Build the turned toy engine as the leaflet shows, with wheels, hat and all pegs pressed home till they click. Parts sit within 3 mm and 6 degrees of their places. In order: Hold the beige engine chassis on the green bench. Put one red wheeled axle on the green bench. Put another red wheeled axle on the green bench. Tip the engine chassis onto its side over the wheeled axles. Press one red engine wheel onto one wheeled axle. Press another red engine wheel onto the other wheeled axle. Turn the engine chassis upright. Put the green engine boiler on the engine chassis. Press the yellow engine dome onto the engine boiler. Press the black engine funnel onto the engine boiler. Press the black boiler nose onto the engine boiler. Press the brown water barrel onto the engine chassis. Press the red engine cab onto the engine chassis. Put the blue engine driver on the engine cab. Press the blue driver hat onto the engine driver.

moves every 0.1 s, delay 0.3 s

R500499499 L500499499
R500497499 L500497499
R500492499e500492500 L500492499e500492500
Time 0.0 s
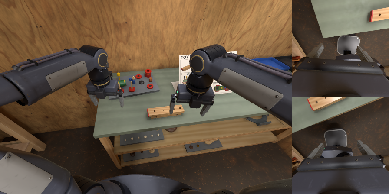C546 R540602319500600500600500492110e579538251 L458609336500600500600500492110e427539265

R500485499e500484500 L500484499e500484500
R500477499e500478500 L500477499e500478500
R500473499e500478500 L500473499e500478500
R500472499e500478500 L501472499e500478500
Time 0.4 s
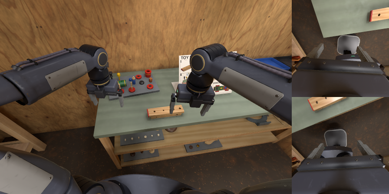C546 R540601319500600500600500492110e579539251 L458609336500600500600500492110e427540265

R500477498e500479500 L500477499e500479500
R500479499e500479500 L500479499e500478500
R500479499e500479500 L500479498e500479500
R500479499e500479500 L500478498e500479500
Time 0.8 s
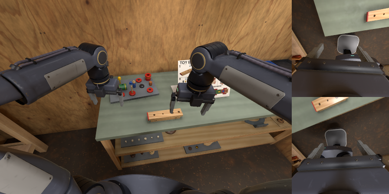C546 R540600319500600500600500492110e579538251 L459607336500600500600500492110e427539265

R500480498e500479500 L500480499e500479500
R500479499e500479500 L500479499e500479501
R500479499e500478500 L500480499e500478501
R500485499e500479501 L500485499e500479501
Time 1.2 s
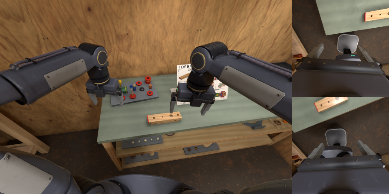C546 R540600319500600500600500492110e579538251 L458608336500600500600500492110e427539265

R500492499e500486501 L500492499e500486501
L500497499
hold
hold
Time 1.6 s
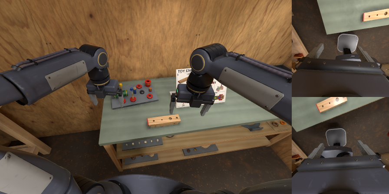C546 R540602319500600500600500492110e579539251 L459609336500600500600500492110e427540265

hold
hold
B505497494
B516491481
B530483467
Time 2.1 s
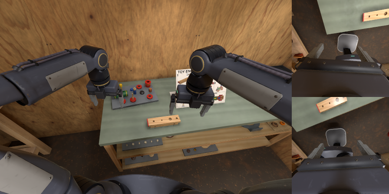C546 R540602319500600500600500492110e579538251 L458610336500600500600500492110e427539265

B542476454
B548471445
B550469442
B549470444
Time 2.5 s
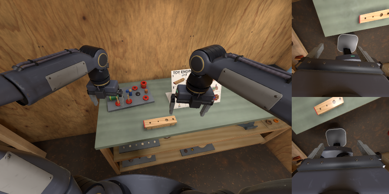C546 R541602319501600500600499492110e582538253 L459609336500600500600500492110e430539271

B544473450
B534479460
B521487475
B509495490
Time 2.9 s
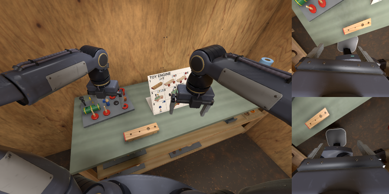C546 R540602319500600500600500492110e579538251 L458610336500600500600500492110e427539265

hold
hold
hold
hold
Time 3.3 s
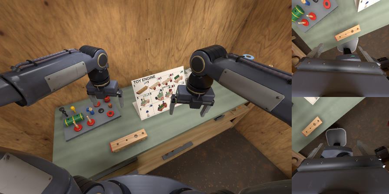C546 R540602318500600500600500492110e578538250 L458609335500600500600500492110e426539264

hold
hold
R495505499500502500466 L494502501500500500460
R489512501500505500500 L488507505500500500460
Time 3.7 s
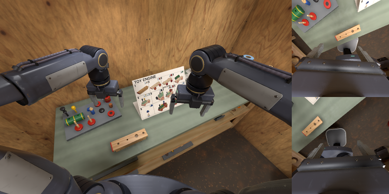C546 R540602319500600500600500492110e579538251 L458610336500600500600500492110e427539265

R481521503500509500500 L479514510500500500460
R474527505500512500500 L472519514
R467534505500515500500 L464523518500499500500
R463538507501516500500 L460524520501499500460
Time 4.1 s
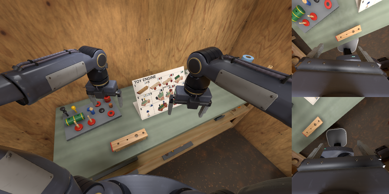C546 R538604319500600500599500489105e578538253 L456611337500600500600500492110e427539266

R461541507501517500500 L457525521501499500460
R461542508501517501500 L457525521501499500463
R462542506500518501500 L457526520
R463541505500518500500 L458527519
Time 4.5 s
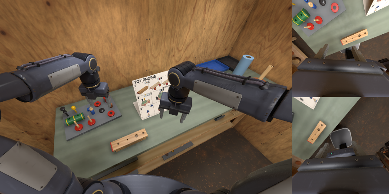C546 R524620322501600500594499466076e571539267 L441621345500600500600499493063e426540273

R464542504501517500500 L458526518
R464544506501517501500 L459525519
R464543506501517501500 L463522518501499501500
R463542506501518501500 L468521516
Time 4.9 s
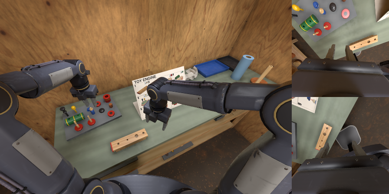C546 R510635325501600499584499446076e561541278 L425631353501600500600499493033e425543280

R464540507501517500500 L478514511
R465540507500517500500 L486508506
R465541505500516501500 L494503503
R468540503501515501500
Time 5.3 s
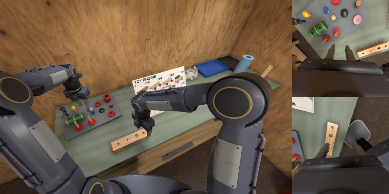C546 R493656328500600500566499425076e540550292 L408642361500600500600500494033e421551291

R476538502501512501500
R484534501501508501500 L501499498
R492524501501504501500
R497513500
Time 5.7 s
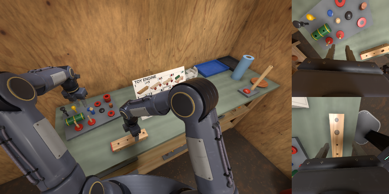C546 R480671330501600499550499413076e527558297 L405644362500600500600500494033e421552293

hold
R501501499500500500500
hold
hold
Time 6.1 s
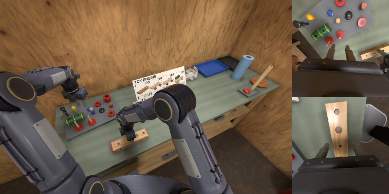C546 R476682330500600500543500410076e519565300 L405644362500600500600500494033e421551292

hold
hold
hold
R502498498 L502498498
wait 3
R500504499
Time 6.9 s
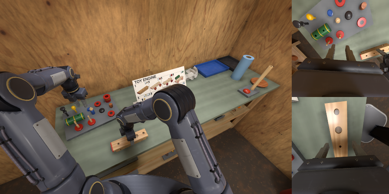C546 R476682330500600500543500410076e519565300 L406644362500600500600500494033e421551292

R500510499
R501516499e497512508
R501518499
R501515499
R500509499
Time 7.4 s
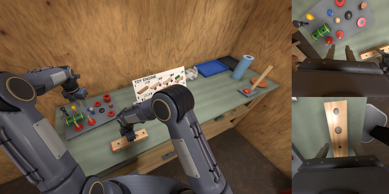C546 R476684330500600500543500410076e518567301 L406644362500600500600500494033e421551292

hold
hold
R501499499
R501500499500500500460
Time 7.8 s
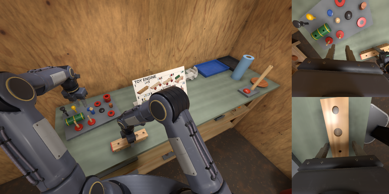C546 R476690330500600500543500410076e517570303 L406643362500600500600500494033e421551292

R501500499500500500460
R501499499500500500460
hold
hold
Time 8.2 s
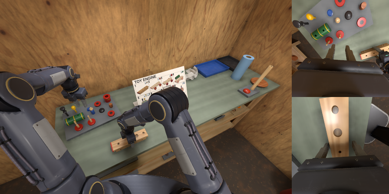C546 R476690330500600500543500410076e517570303 L406643362500600500600500494033e421551292

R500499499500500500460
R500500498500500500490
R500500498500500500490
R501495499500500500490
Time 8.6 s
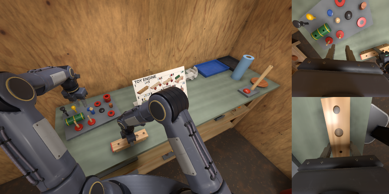C546 R476690330500600500543500410056e517570303 L406643362500600500600500494033e421551292

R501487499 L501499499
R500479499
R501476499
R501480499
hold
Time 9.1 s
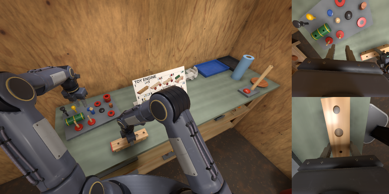C546 R476687330500600500543500410056e517569302 L406643362500600500600500494033e421551292

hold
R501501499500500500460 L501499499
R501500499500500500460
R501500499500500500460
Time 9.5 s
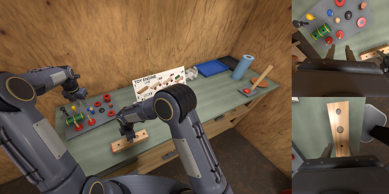C546 R476681330500600500543500410047e520564300 L406643362500600500600500494033e421551292

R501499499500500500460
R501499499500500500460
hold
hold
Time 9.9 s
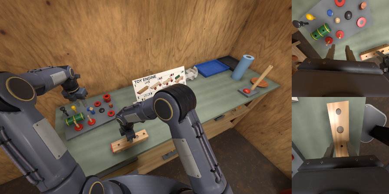C546 R476681330500600500543500410034e520565300 L406643362500600500600500494033e421551292

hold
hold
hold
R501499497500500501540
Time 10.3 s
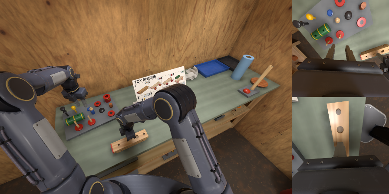C546 R476681330500600500543499410000e520565300 L406643362500600500600500494033e421551292

R502498496500500501540
R502498496501500500540
R501498498501500500540
R500499499500500500540
R501499500500500500540
R501500499500500500540
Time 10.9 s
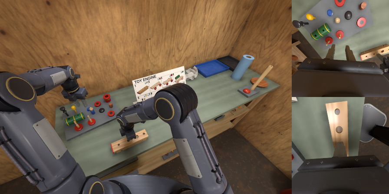C546 R476681329500600500543500410006e520564299 L406643362500600500600500494033e421551292

R501499499500500500527
hold
hold
R501505498
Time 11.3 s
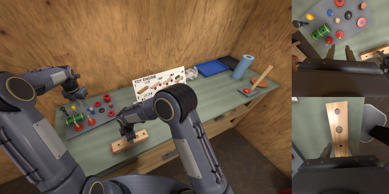C546 R476681329500600500543500410064e520564299 L406643362500600500600500494033e421551292

R501511498
R501518498
R501521499
R501518499
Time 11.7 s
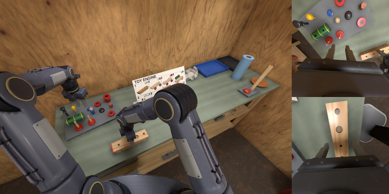C546 R476681329500600500543500410076e520564300 L406643362500600500600500494033e421551292

R501512499
hold
R500501499
hold
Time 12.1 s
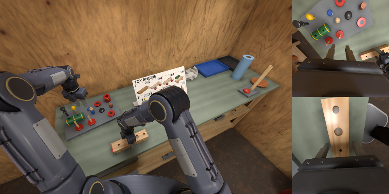C546 R476690329500600500543500410076e516569302 L406643362500600500600500494033e421551292

R501499499500500500460
R501499499500500500460
R501499499500500500460
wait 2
R501499499500500500460
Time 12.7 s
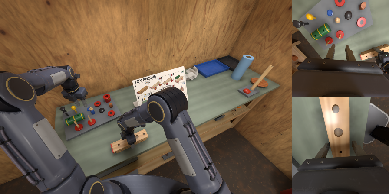C546 R476691329500600500543500410076e516570302 L406643362500600500600500494033e421551292

R501500499500500500490
R501500499500500500490
R501495499500500500490
R500487500
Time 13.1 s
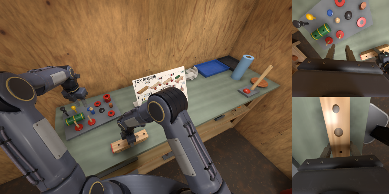C546 R476691329500600500543500410056e516570302 L406643362500600500600500494033e421551292

R499480500
R500477499
R501482499
R501490499
hold
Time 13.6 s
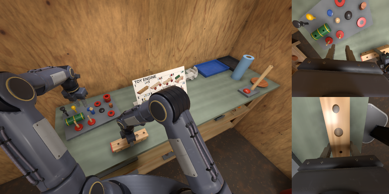C546 R476686329500600500543499410056e518566300 L406643362500600500600500494033e421551292

hold
hold
R501497501502499502500 L501506499
R502496503504498504500 L501514499
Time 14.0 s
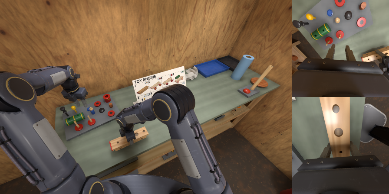C546 R476682329500600500543499410056e519565299 L406643362500600500600500494033e421551292

R503493507506497507500 L501527498
R503491510508495510500 L501537498
R502490512511494512500 L500539499
R502489512512493513500 L500534500500500500500
R502488513512493514500 L500524499
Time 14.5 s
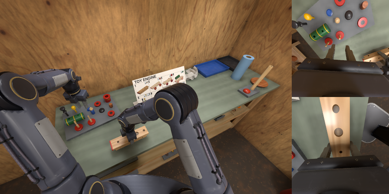C546 R476681331495600504545506411056e521563299 L406649362500600500600500494033e420553294

R503488513512493514500 L501513499
R503487512512493514500 L501505499
R504487511512493514500
R504487511512493514500 L501499499
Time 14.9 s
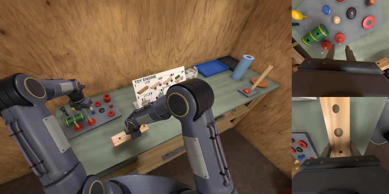C546 R477677337473594520550532420056e531558298 L405664362500600500600500494033e419558301

R504488511512493514500
R504488509512493513500e518504509
R504489506512494514500
R504490500512493514500
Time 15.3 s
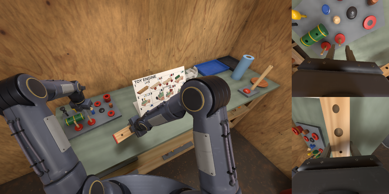C546 R478673341455584530550552431056e538557300 L405665362500600500600500494033e418559301

R506492495512493514500
R506493490512493514500
R507494488512493514500
R508494487512493514500
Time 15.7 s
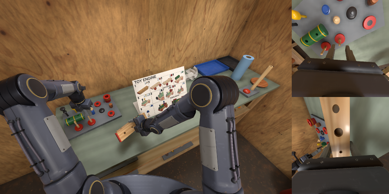C546 R479669344437567538544572446056e545559304 L405666362500600500600500494033e418559301

R508494486512493514500
R508494486512493514500e513525517
R509494485512493514500
R509494486512493514500
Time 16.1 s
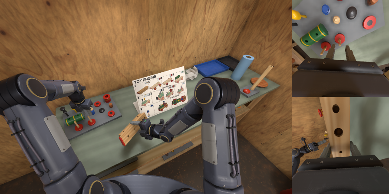C546 R482667340421546541533587464056e552565310 L405666362500600500600500494033e418559301

R510494486512494514500
R509494487511494513500
R507494488510494512500
R505495491508496509500
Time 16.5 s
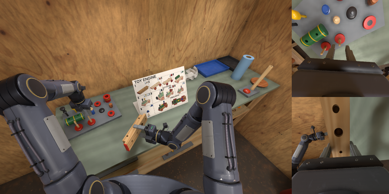C546 R485665334410523538517597482056e558576317 L405665362500600500600500494033e418559301

R504496494505497506500
hold
R501498498
hold
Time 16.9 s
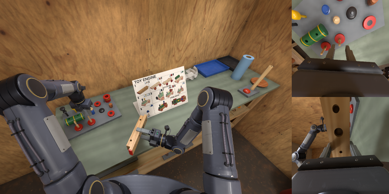C546 R488663330406503533502600497056e563586321 L405665362500600500600500494033e418559301

hold
L500505499
L499513500
L499521499
L500524498
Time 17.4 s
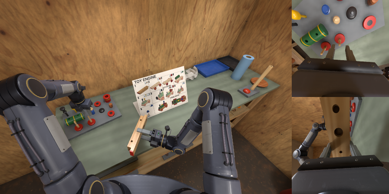C546 R488662329405500531500600499056e564587322 L405665362500600500600500494033e418559301

R501499499501500501500 L501520497
L501512498
L501504500
hold
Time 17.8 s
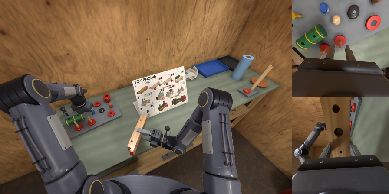C546 R488662329405501531500600498056e564587321 L405673362500600500600500494033e417562304

L501499499
L501499499500500500467
hold
L501499499
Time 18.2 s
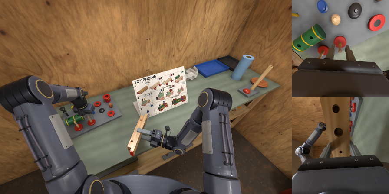C546 R488662329405500531499600499056e564588322 L405677362500600500600500494033e417564306

hold
hold
hold
hold
hold
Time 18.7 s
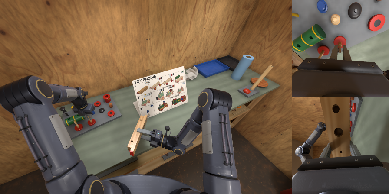C546 R488662329405500531499600499056e564588322 L405677362500600500600500494008e417564306

L501497499
L501490499
L501482500
L501478500
L501480500
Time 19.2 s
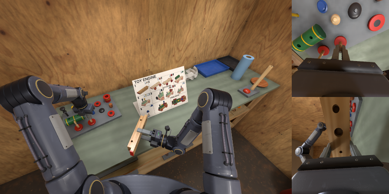C546 R488662329405500531499600499056e564588322 L405675362500600500600500494008e417563305

L501487499
hold
hold
hold
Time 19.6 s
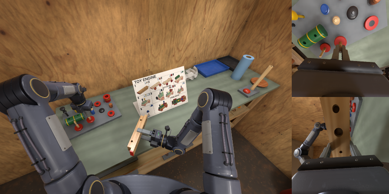C546 R488662329405500531499600499056e564588322 L405668363500600500600500494008e418561303

L506498495
L513498491
L522499485
L530502481
L539503477
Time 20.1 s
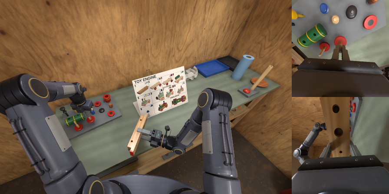C546 R488662329405500531499600499056e564588322 L408668361500600500600500494008e419559301

L544502475
L546502474
L546502473
L548502473
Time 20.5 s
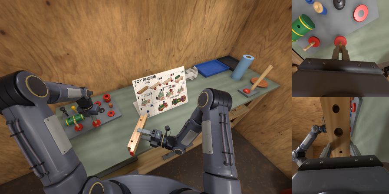C546 R488662329405500531499600499056e564588322 L422669353500600500600500494008e424554298

L548502473
L547503472
L543504473
L535508478
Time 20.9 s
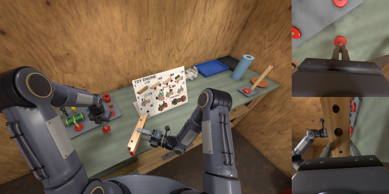C546 R488662329405500531499600499056e564588322 L439670344500600500600500494008e430550296

L526513484
L514517490
L506518495
L502515498
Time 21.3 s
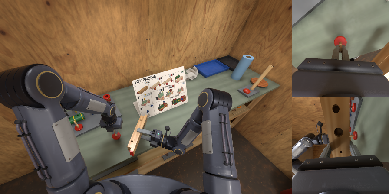C546 R488662330405500531499600499056e564588322 L456674334500600500600500494008e440548297

L501511499
L500507499
L500503499500500500525
L500501500
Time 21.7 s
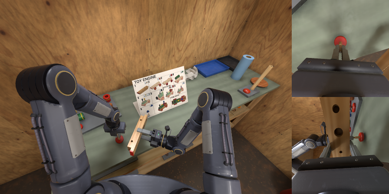C546 R488662329405500531499600499056e564588322 L458680332500600500600500494008e442550301

hold
hold
hold
hold
hold
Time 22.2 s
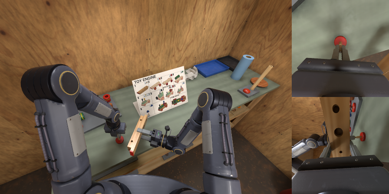C546 R488662330405500531499600499056e564588322 L458682333500600500600500494008e443552303

hold
hold
L500499499
hold
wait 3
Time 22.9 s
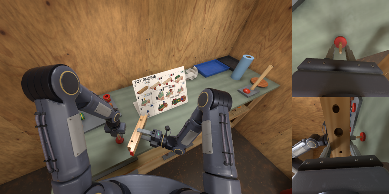C546 R488662329405500531499600499056e564588322 L458682333500600500600500494033e443552303

L499500499
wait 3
L500494499
L499487499
L499477499
L498472499
